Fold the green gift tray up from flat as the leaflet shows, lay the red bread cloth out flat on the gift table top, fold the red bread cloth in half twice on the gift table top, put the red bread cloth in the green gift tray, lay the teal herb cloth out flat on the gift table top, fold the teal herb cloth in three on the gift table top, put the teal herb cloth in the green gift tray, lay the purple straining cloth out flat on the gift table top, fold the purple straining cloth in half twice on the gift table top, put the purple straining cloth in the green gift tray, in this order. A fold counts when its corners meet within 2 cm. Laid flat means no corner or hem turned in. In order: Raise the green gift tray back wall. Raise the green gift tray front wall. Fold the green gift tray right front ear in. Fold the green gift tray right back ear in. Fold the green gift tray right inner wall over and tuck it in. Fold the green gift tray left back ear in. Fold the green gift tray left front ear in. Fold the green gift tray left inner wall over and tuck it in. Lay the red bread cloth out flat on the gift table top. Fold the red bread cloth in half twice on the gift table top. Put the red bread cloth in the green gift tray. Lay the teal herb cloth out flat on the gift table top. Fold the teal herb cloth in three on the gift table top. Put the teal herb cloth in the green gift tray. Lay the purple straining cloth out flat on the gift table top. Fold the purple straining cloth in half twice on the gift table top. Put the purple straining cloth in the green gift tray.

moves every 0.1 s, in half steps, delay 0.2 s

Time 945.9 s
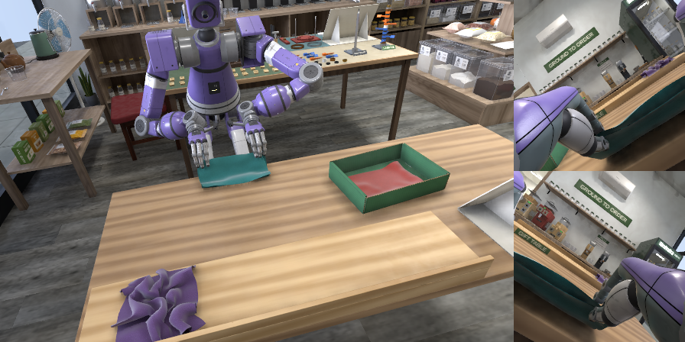C535 R443651486515575436517434426000t515536626i522551626m503551626r487547621e367649570 L489650497514576436483565574000t514463625i518448626m505450626r487453622e548605563

R506468474511500503500 L506470474511500503500e507464492
R506468474512500505500 L506468474512500505500
R506468474513500502500 L506468474514500504500
R507470475513500502500 L506470474513500502500
R507468473511500503500 L506468471511500503500
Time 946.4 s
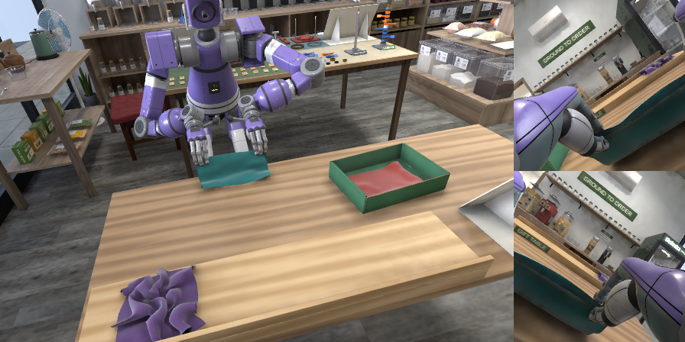C535 R444645481513581442518441421000t515536626i522551626m503551626r487547621e370647561 L490645492513581442482559579000t514463625i518448626m505450626r487453622e549598561

R507464468511500503500 L507464468511500503500
R507462468511500503500 L507464468510500501500
R505464469511500503500 L508464470510500501500e500464491
R505464469510500501500 L508464470511500503500e499462489
R507462468510500501500e522472450 L507462468511500503500
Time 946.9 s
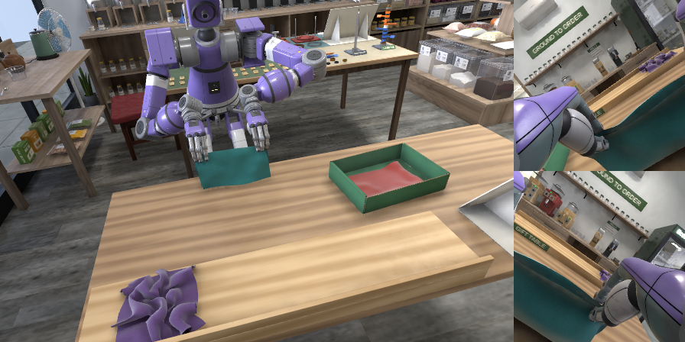C535 R446636474511587451519450416000t515536626i522551626m503551626r487547621e376643548 L492636484511587451481550585000t514463625i518448626m505450626r487453622e550591560

R506458471510500501500 L506458471508500502500
R506454474508500502500 L506452474507500500500
R507452475506500503500 L506452474508500502500
R507452475505500501500 L506452474506500503500
R506452474507500500500 L507452475505500501500
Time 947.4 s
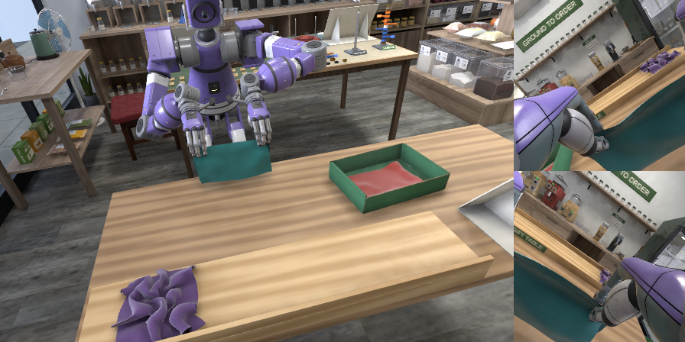C535 R447626466509591459520458411000t515536626i522551626m503551626r487547621e383636536 L494626477509591459480542589000t514463625i518448626m505450626r487453622e549582557

R506454474507500500500 L505452476505500501500
R506452474505500501500 L505452476507500500500e491466492
R506456478505500501500 L505456476507500500500e492466493
R504470486 L503474485
L501490495
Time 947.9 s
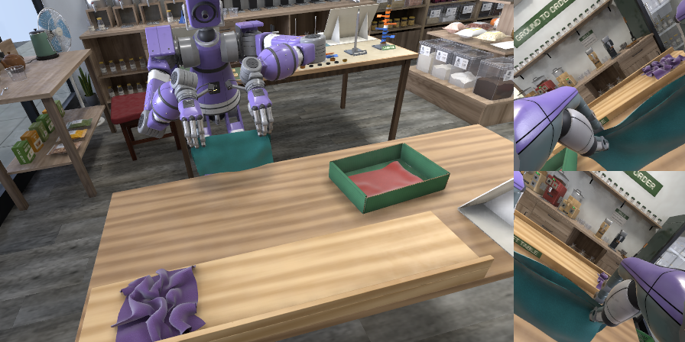C535 R449613460508593465521464409000t515536626i522551626m503551626r487547621e390626526 L495613470508593465479536591000t514463625i518448626m505450626r487453622e547574555

hold
hold
hold
hold
hold
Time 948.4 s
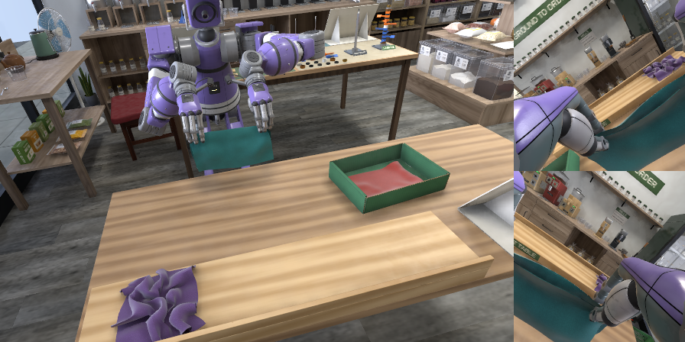C535 R450609458508594466521465408000t515536626i522551626m503551626r487547621e392623524 L496609468508594467479534592000t514463625i518448626m505450626r487453622e546572555

hold
hold
hold
hold
hold
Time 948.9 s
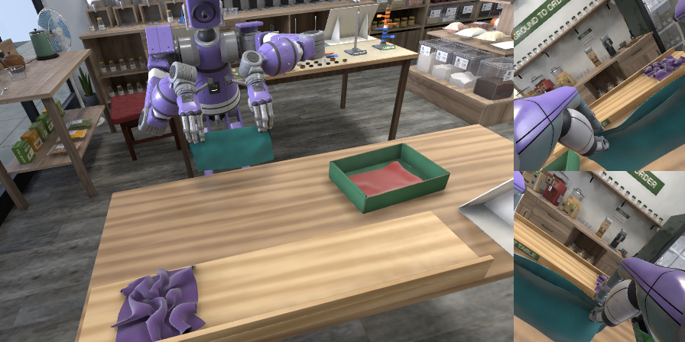C535 R450609458508594466521465408000t515536626i522551626m503551626r487547621e392623524 L496609468508594467479534592000t514463625i518448626m505450626r487453622e546572555

hold
hold
hold
hold
B501502500
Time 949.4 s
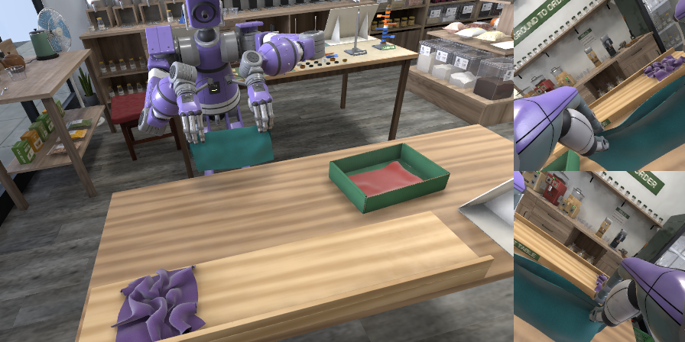C535 R450610458508594466521465408000t515536626i522551626m503551626r487547621e392623524 L496609468508594467479534592000t514463625i518448626m505450626r487453622e546572555

B503505501
B504509501
B505512502
B506515502
R500500500 B508518503
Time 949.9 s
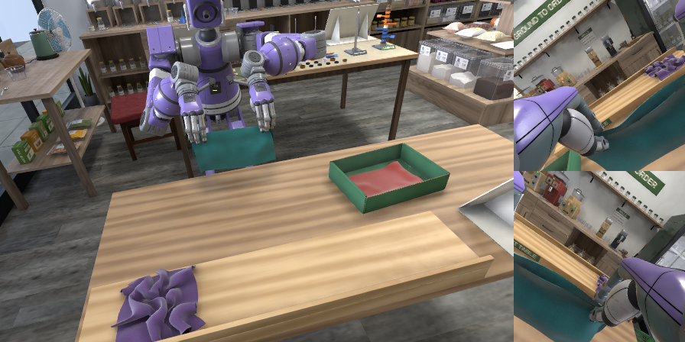C535 R452610457508594466521465409000t515536626i522551626m503551626r487547621e394623523 L498609468508594467479534592000t514463625i518448626m505450626r487453622e549572554

B510522503
B511525503
B511526503
B512528504
B513531505
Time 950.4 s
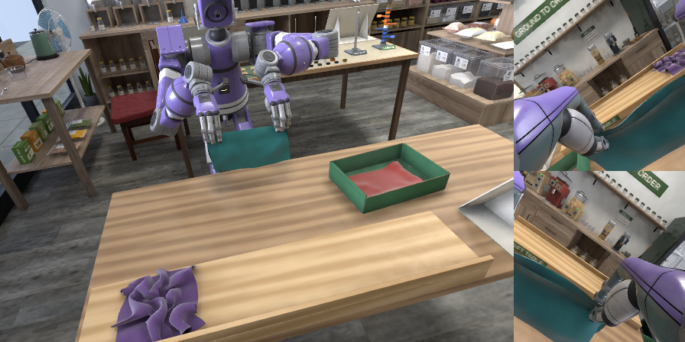C535 R465610455508594466522465409000t515536626i522551626m503551626r487547621e406623521 L511609466508594467478534591000t514463625i518448626m505450626r487453622e560572553

B515533505
B515535505
B516537505
B517538505
B517538505
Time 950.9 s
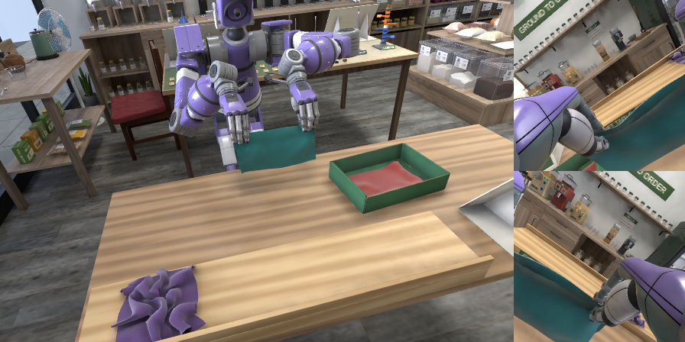C535 R485610452509594466523465409000t515536626i522551626m503551626r487547621e426623517 L531609464509594467476534591000t514463625i518448626m505450626r487453622e579572552

B517540506
B517540506
B517540505
B517540505
B518540506
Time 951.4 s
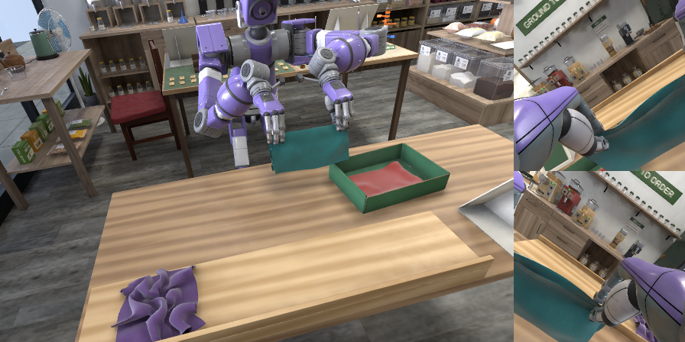C535 R508610450509594467525465410000t515536626i522551626m503551626r487547621e450623512 L554609462509594467475534591000t514463625i518448626m505450626r487453622e603572551

B517539506
B516537505
B516536505
B516535505
B515534505
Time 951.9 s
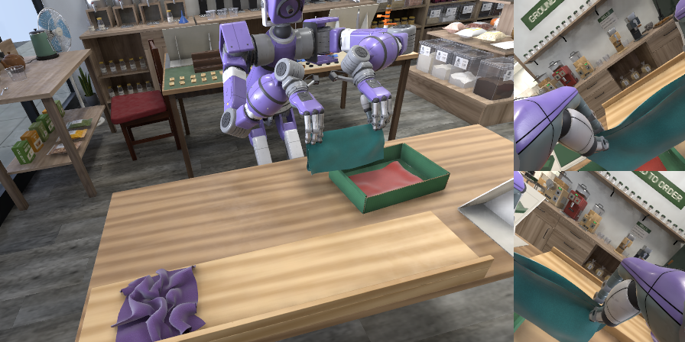C535 R537610447510594467527465410000t515536626i522551626m503551626r487547621e475623508 L582610460510594467473534590000t514463625i518448626m505450626r487453622e627572550

B513532504
B512529504
B512526504
B511524503
B510522503
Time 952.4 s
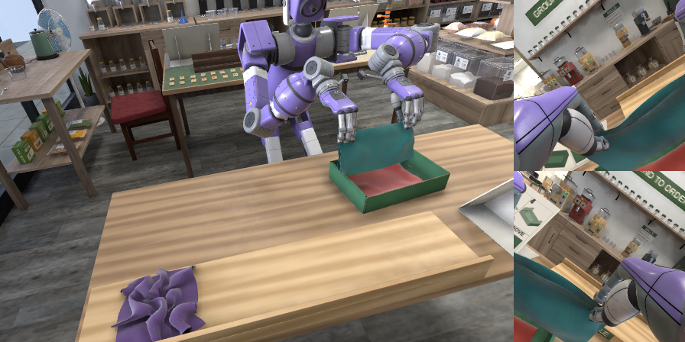C535 R557610445511594467528465411000t515536626i522551626m503551626r487547621e496623506 L602610459510594468471534590000t514463625i518448626m505450626r487453622e647572550

B508519503
B506515502
B505512501
B504509501
B503506501
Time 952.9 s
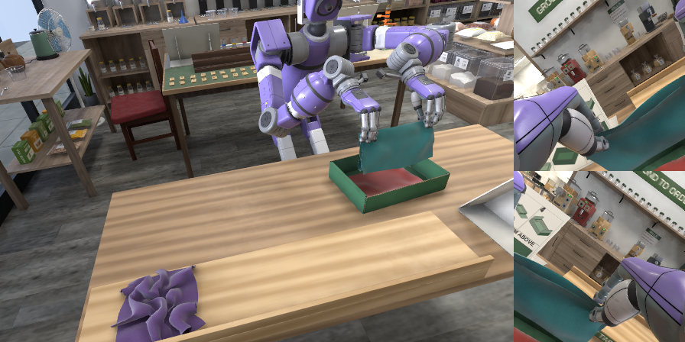C535 R573610444511594467529465411000t515536626i522551626m503551626r487547621e509623504 L618609459511594468470534589000t514463625i518448626m505450626r487453622e659572550

hold
hold
hold
hold
hold
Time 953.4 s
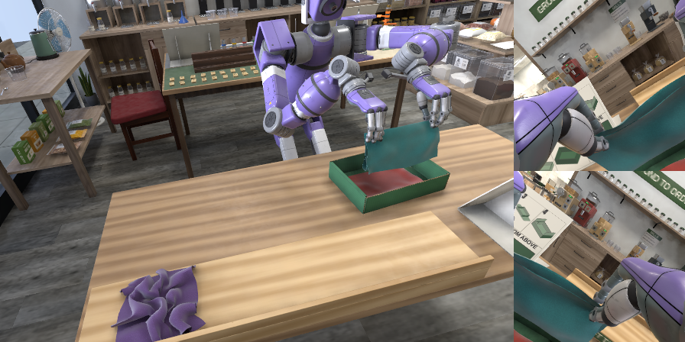C535 R576610443511594467530465411000t515536626i522551626m503551626r487547621e512623503 L621610458511594468470534589000t514463625i518448626m505450626r487453622e662572550

hold
hold
R501516495 L501516495
R502532487503500501500 L501532490503500501500
R501542486504500502500 L501540486
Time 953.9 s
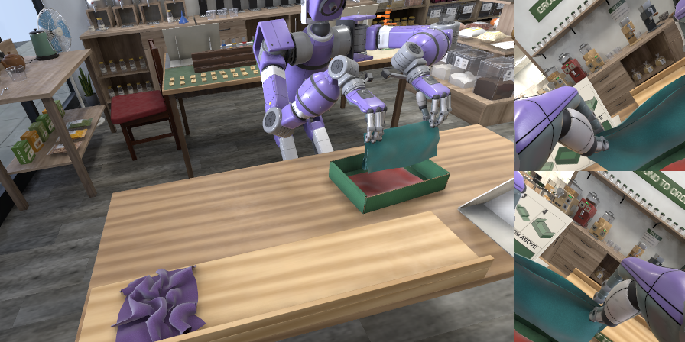C535 R576610443511594467530465411000t515536626i522551626m503551626r487547621e512623503 L621609458511594468470534589000t514463625i518448626m505450626r487453622e662572549

R502538487503500501500 L501538486503500501500
R502538487503500501500 L502540487503500501500
R502538487503500501500 L503536489503500501500
R502534492503500501500 L502534492e494510494
R501530497 L501530497501500502500
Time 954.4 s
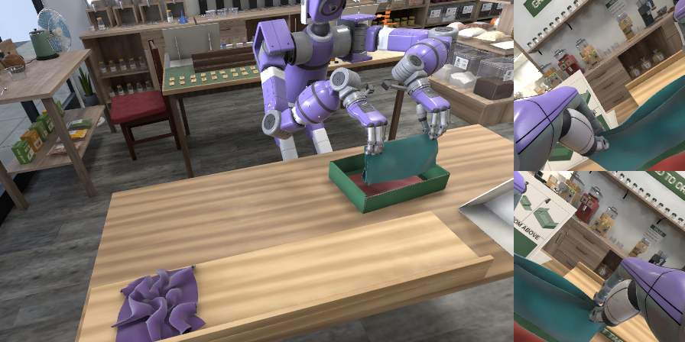C535 R576619440510595470530468410000t515536626i522551626m503551626r487547621e511626506 L621619455510595470470532590000t514463625i518448626m505450626r487453622e661577547

R500526500 L500528500
R500528500501500502500 L501528502
R500526500503500501500 L500526500502500499500
R501526502 L498526501503500501500
R497522506503500501500 L497520506503500501500
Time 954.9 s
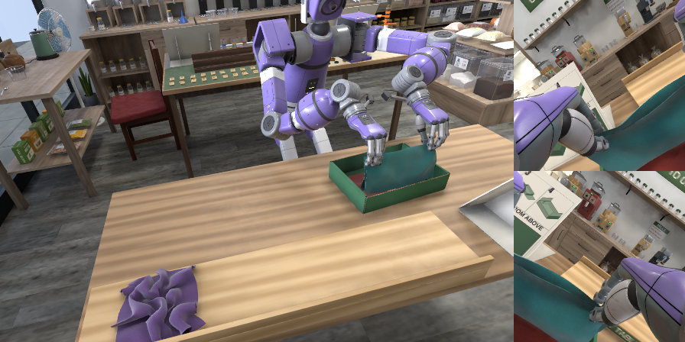C535 R576627439509595471530470410000t515536626i522551626m503551626r487547621e510629508 L621627454509595471470530590000t514463625i518448626m505450626r487453622e660580547

R495518512504500502500 L496516514504500502500
R495514515504500502500 L496516516504500502500
R496514516505500501500 L496516516505500501500
R494518517 L496518516
R493522520505500501500 L494522517505500501500
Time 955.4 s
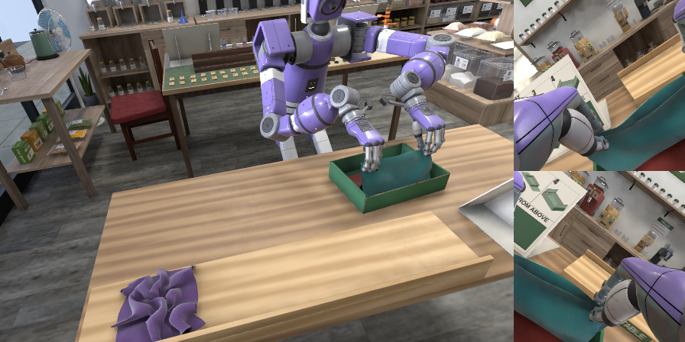C535 R576633441508596474530473409000t515536626i522551626m503551626r487547621e509631510 L620633457508596474469527591000t514463625i518448626m505450626r487453622e660583547

R493522520 L493524520505500501500e504502502
R493522520505500501500 L495524519505500501500
R493524520505500501500 L493522520505500501500
R492522518505500501500 L493520520
R494524517505500501500 L495524519505500501500
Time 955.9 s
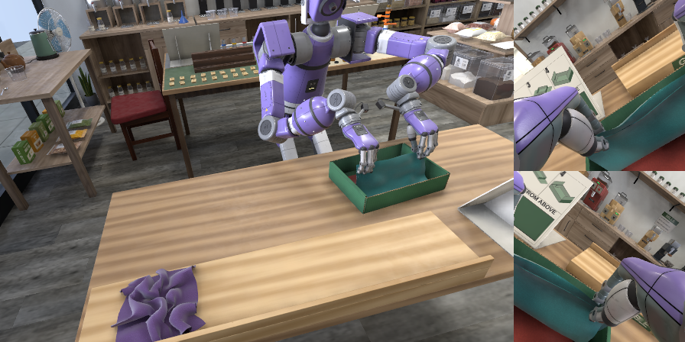C535 R574639447507597478531477408000t515536626i522551626m503551626r487547621e507635513 L619639462507597479469523592000t514463625i518448626m505450626r487453622e661584548

R494524517505500501500e489506509 L494526517506500503500
R495526519506500503500e489504509 L494524517505500501500
R494526517506500503500 L494524517505500501500
R494524517505500501500 L495524519506500503500
R494524517505500501500 L495524519506500503500
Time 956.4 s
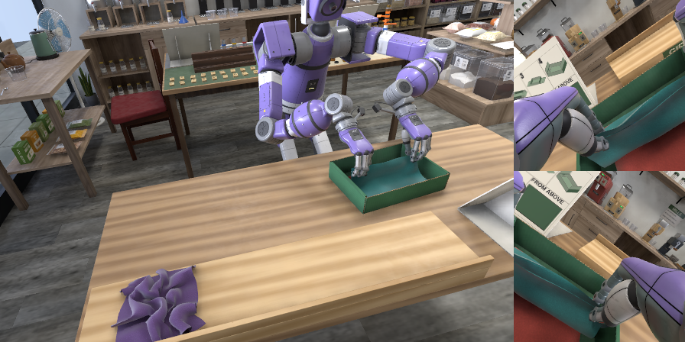C535 R572645452506598483531482407000t515536626i522551626m503551626r487547621e504637516 L617645467506598483469518593000t514463625i518448626m505450626r487453622e662587549

R494520517505500501500 L494520517505500501500
R494518517505500501500 L494518517504500500500
R496516516505500501500 L496518516505500501500
R496514516504500502500 L495516515505500501500
R496512514504500502500 L495512512505500501500
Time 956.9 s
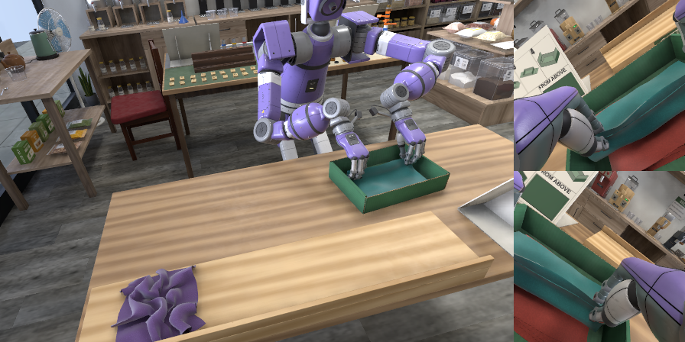C535 R570651457504599488531487406000t515536626i522551626m503551626r487547621e502640519 L615651472504599488468513594000t514463625i518448626m505450626r487453622e662590550

R497512511505500501500 L497512511
R498512508505500501500 L496512509504500502500
R498510508505500501500 L498510508505500501500e499496498
R499506505 L498506504e499494498
Le499498498
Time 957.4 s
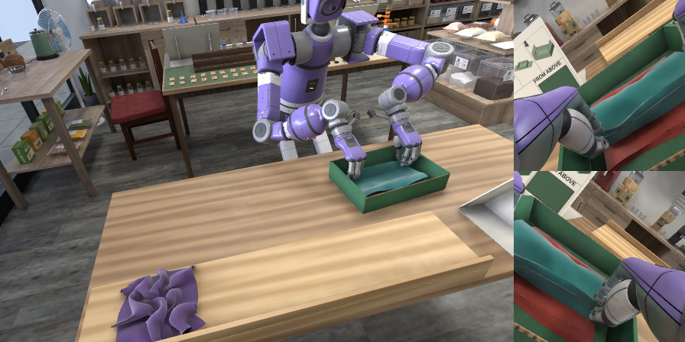C535 R569654460503600492531492405000t515536626i522551626m503551626r487547621e501641521 L614655475503600492468508594000t514463625i518448626m505450626r487453622e662591550

R500502500
hold
hold
hold
L501500502
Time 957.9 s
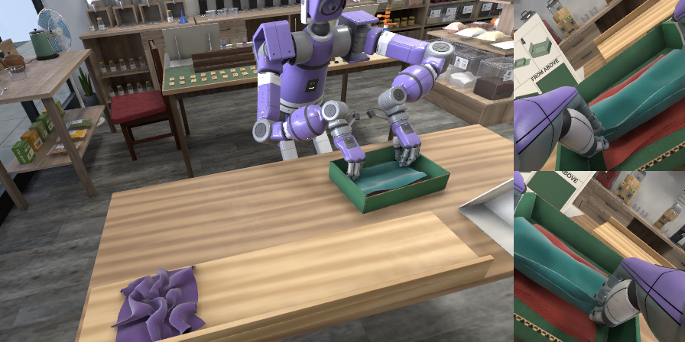C535 R569655461502600494531493405000t515537626i522551626m503551626r487547621e501641521 L614655476502600494468507595000t514463625i518448626m505450626r487453622e662591550

R500498500t501521493i498489496m502493497 L499500503t502480493i501512495m500505497r500499500
R499498503t500510496i499498498m502501498r500506501 L498498501t501491497i502503499m499498499r500493500
R499498503t500506498i499500499m501501499 L500498500t501495498i502499499m499497499
R498498501t500499499i500510501m500508499r500511500 L500498500t500503499i502493499m500491499r500492500
R500496500t500503499i500506500m500503500r500503500 L499496503t500500499i501497499m500496500r500496500
R499492503t500498499i500512498m500508499r500507500 L499492503t500506500i501492499m500492500r500493500
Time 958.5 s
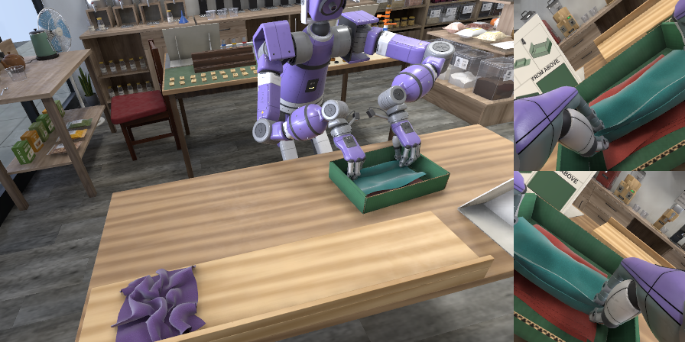C535 R569655462502600494531493405001t515536625i521551626m504553626r487553622e501641522 L614655476502600494468507595001t515462624i520446626m504447625r487447622e662590550

R499488505t500501500i500503498m500501500r500501500 L499488503t500503500i500497500m500497500r500495500
R498484504t500495500i500506500m500505500r500506500 L500484504t500508500i500492500m500492500r500491500
R498484504i500502501m500502500r500503500 L500484504t500503500i500498500m500498500r500496500
R499486503t500491500i500507500m500508500r500508500 L498486504t500508500i500493500m500493500r500492500
R500484504t500498500i500501500m500501500r500501500 L498484504t500503500i500498500m500498500r500497500
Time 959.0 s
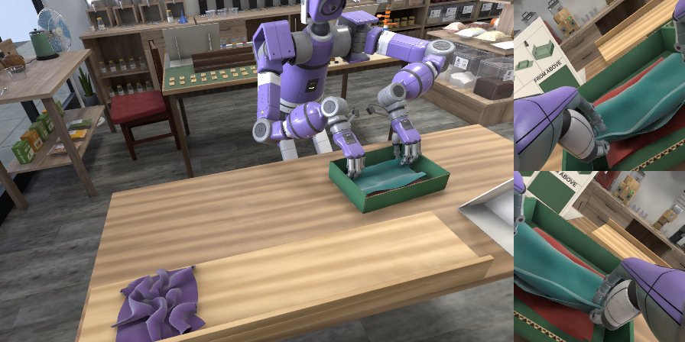C535 R569652462502600493531493405011t515535625i521561625m504560625r487560622e501641521 L614652477503600494468507595016t515468624i521437625m504437625r487437622e663589550

R499474505t500494500i500505500m500505500r500506500 L499474505t500507500i500494500m500494500r500494500
R498464508t500498500i500501500m500501500r500502500 L499464505t500503500i500498500m500498500r500498500e506476503
R498458508t500492500i500507500m500507500r500508500 L497458506t500505500i500496500m500496500r500496500
R497456506t500499500i500502500m500502500r500501500 L500456507i500497500m500497500
R491448505t500494500i500506500m500506500r500506500 L506446510t500503500i500496500m500496500r500496500
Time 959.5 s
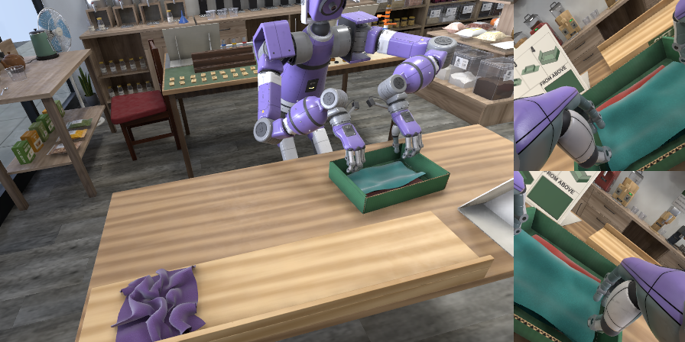C535 R568645464503600493531493405023t515528625i521566625m504566625r487567622e502639519 L613645479502600493468507595029t515475624i521431625m504431625r487430622e664586551

R486436503t500499500i500501500m500501500r500501500 L511436512t500503500
R480432502t500494500i500505500m500505500r500505500 L513432515t500503500i500497500m500497500r500497500e513462518
R480436502t500496500 L512436514e513462518
R487458501 L509458508
hold
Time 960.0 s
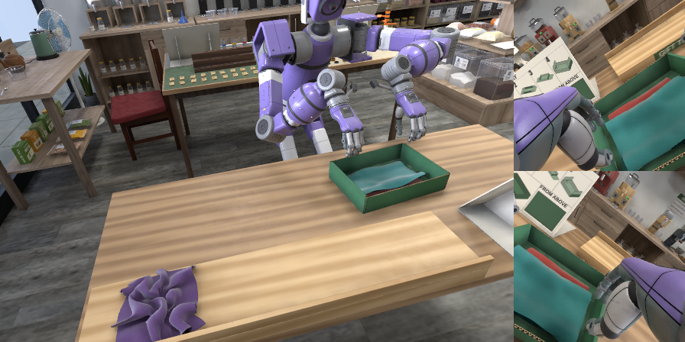C535 R565629465503600493531493405036t515521625i521572625m504572625r487573622e504634513 L615629482502600493468507595038t514480624i521426625m504426625r487426622e666578554

hold
hold
R510496481495498499500 L507494480492502498500t501499500
R518490462486496496500 L514488460486504496500t501500500i500499500
R523486455483496494500 L517486453485504495500i500501500m500501500
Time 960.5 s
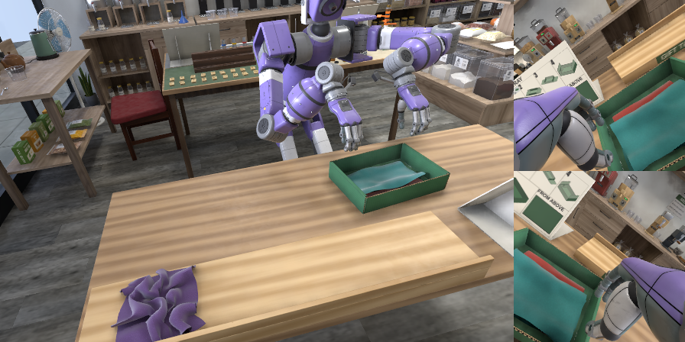C535 R564626465503600493532493405040t515519625i521574625m504574625r487575622e505632510 L616626482503600493468507595040t514481624i521426625m504426625r487425622e667575556

R522486453484496493500t500501500i500499500m500499500e498488492 L517486453484506496500i500499500m501500500r500501500
R523486455484494493500 L518486455484506496500t500496500i500502500m500501500
R521486456484494493500r500499500 L518488455484504496500t500499500i500501500
R523486455483496494500 L517488453484504496500t500496500i500502500m500501500
R522486458485496495500 L515488457485504497500t500502500i500500501e497500495
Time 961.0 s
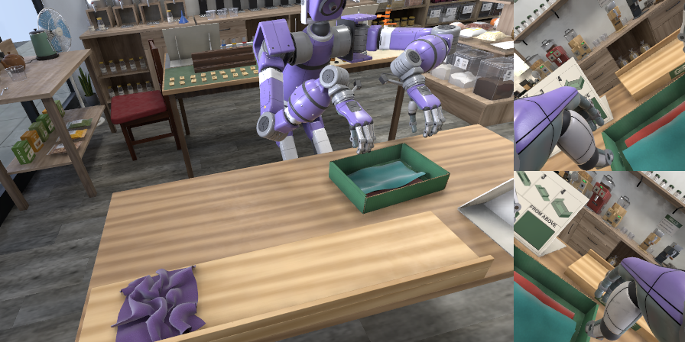C535 R570622453508598481535479408039t515520625i521573625m504574625r487575622e506629508 L620622470506598480473521594039t515480624i521426625m504426625r487426622e667576555

R514492476491498496500 L510494473490502499500
R504496491
L500498500499500498500
Li500500499
hold
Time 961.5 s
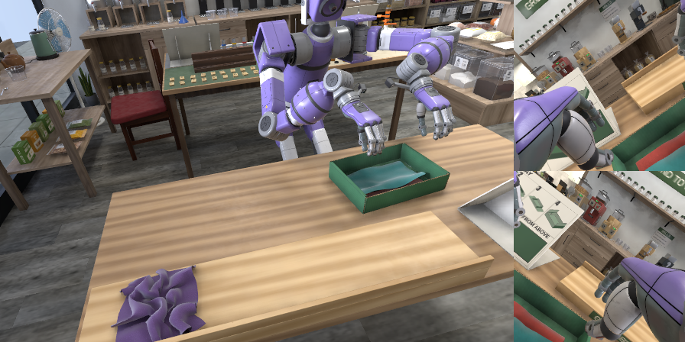C535 R574619445512595471536469412038t515520625i521573625m504573625r487574622e507628507 L624620461508595470476531592038t515480624i521426626m504427625r487426622e666577554

hold
B500497500
B500495500
B501493499
B501490499
B500488499
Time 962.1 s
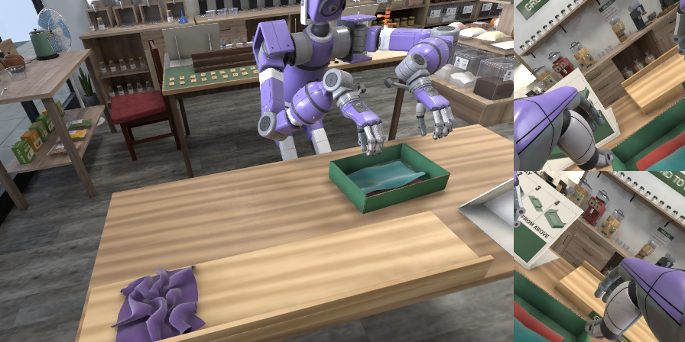C535 R574619445512595471536469412038t515520625i521573625m504573625r487574622e506629507 L623620461508595470476531592038t515480624i521427625m504427625r487426622e665577554

B500486499
B501485498
B501483498
B501480498
B501479499
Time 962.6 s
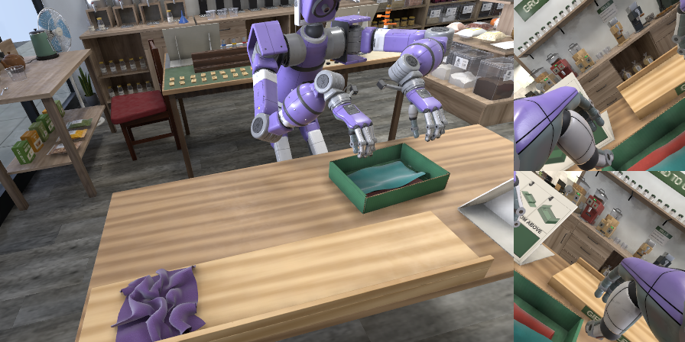C535 R566619442512595471535469412038t515520625i521573625m504573625r487574622e500629504 L616620459508595470477531592038t515480624i521427625m504427625r487426622e659577551

R498500501 L498500501 B501477498
B501475498
B501473497
B501471498
B501470497
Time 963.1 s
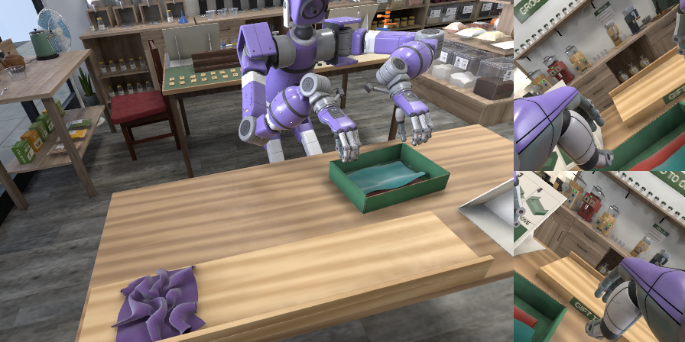C535 R554620438511595471535469412038t515520625i521573625m504573625r487574622e488629501 L604620454508595470477531592038t515480624i521427625m504427625r487426622e647577546

B501469497
B501468497
B502466497
B502465497
B501463497
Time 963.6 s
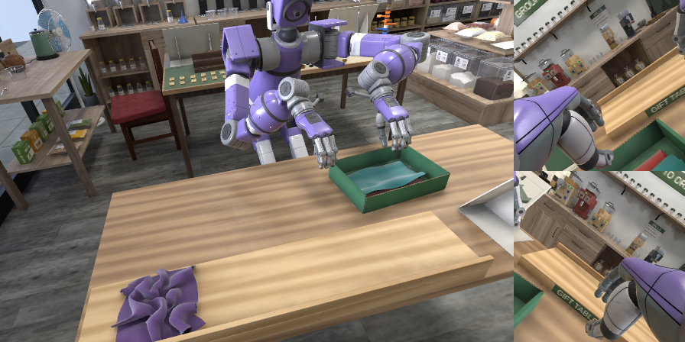C535 R537620432511595471534469411038t515520625i521573625m504573625r487574622e472629496 L587620448508595470478531593038t515480624i521427625m504427625r487426622e632577539

B501462497
B502462497
B502462496
B502461496
B501460496
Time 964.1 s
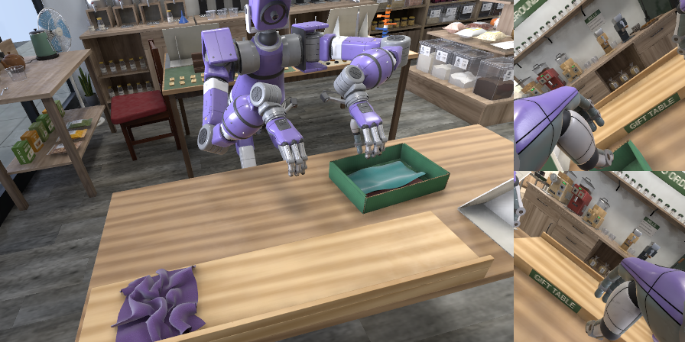C535 R516619425511595471533469411038t515520625i521573625m504573625r487574622e452629490 L566620440507595470479531593038t515480624i521427625m504427625r487426622e612577531

B501460497
B501458497
B502459496
B502460496
B502459496
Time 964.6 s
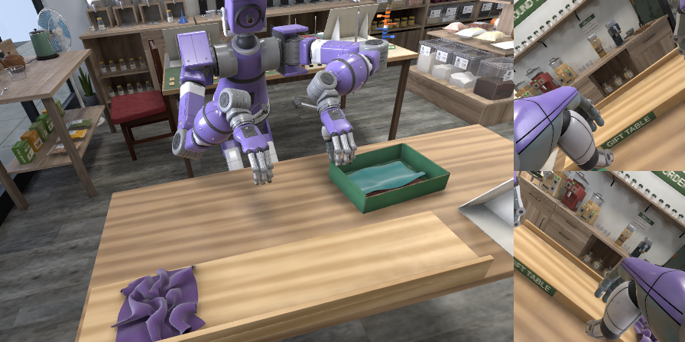C535 R494619418510595471532469410038t515520625i521573625m504573625r487574622e430629483 L544620433507595470480531593038t515480624i521427625m504427625r487426622e591577523

B502459497
B502459497
B501459496
B501460496
B501460496
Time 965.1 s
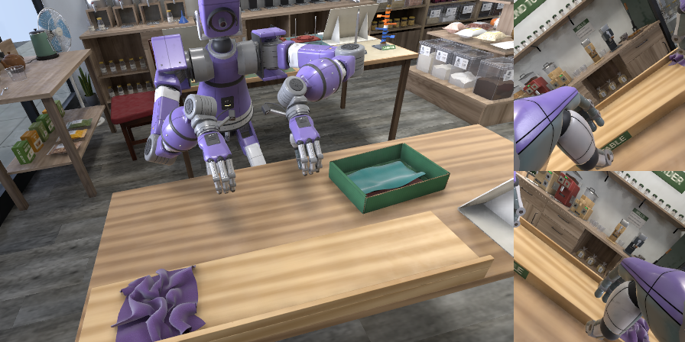C535 R471620411510595471530469410038t515520625i521573625m504573625r487574622e408629477 L521620425506595470482531593038t515480624i521427625m504427625r487426622e569577515

B502462497
B502463497
B502464497
B501463497
B501465497
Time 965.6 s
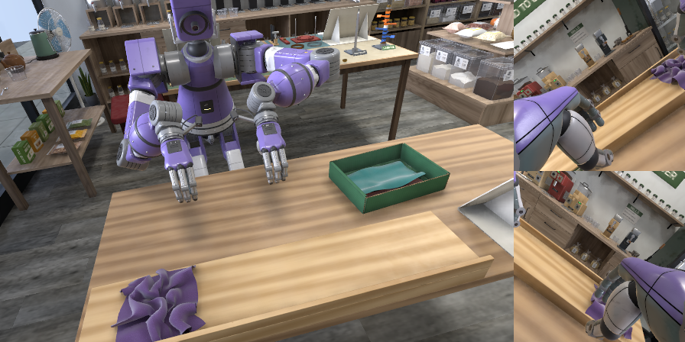C535 R448620405510595471529469410038t515520625i521573625m504573625r487574622e387629472 L499620418506595470483531594038t515480624i521427625m504427625r487426622e549577507

B501466497
B502467497
B502469497
B501471497
B501473497
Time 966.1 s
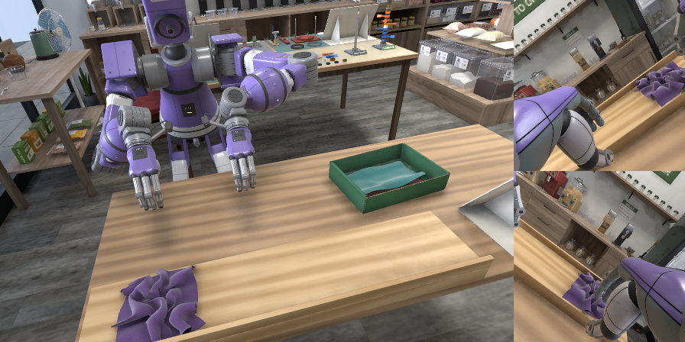C535 R430620400509595470528469409038t515520625i521573625m504573625r487574622e368629467 L481620413506595470484531594038t515480624i521427625m504427625r487426622e530577500

B501474498
B501474498
B501477498
B501479498
B501480498
